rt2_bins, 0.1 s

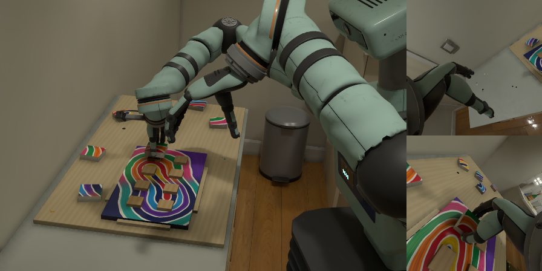R 487 -347 917, 0 0 -100, -28 -96 0, 44, tips 13 9 104, 18 66 105, 4 66 106. L 448 119 1196, 0 0 -100, -100 0 0, 81, tips 13 10 103, 18 -89 104, 3 -90 105. Base. Camera 571 834 1565, -15 -88 -46, -99 14 6

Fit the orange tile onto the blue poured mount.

0 128 128 128 128 128 128 161 128 127 128 128 128 128 128 128 128 128 128 128 128 128 128 0 128 128 128 128 128 128 128 128 128 128 128 128
